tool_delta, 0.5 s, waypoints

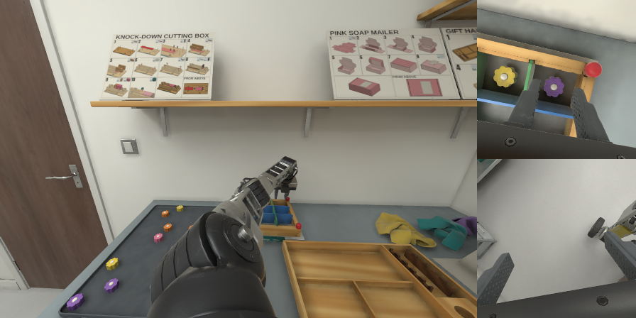R 279 196 -337, -26 88 -39, -84 0 55, 110. L 214 428 710, 2 94 35, 100 1 -7, 38. Base. Head 80 18. Camera 538, 0 31 95, 100 0 0

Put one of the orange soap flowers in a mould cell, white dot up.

R500500500 L449311479510492469507 B500500500 E500500
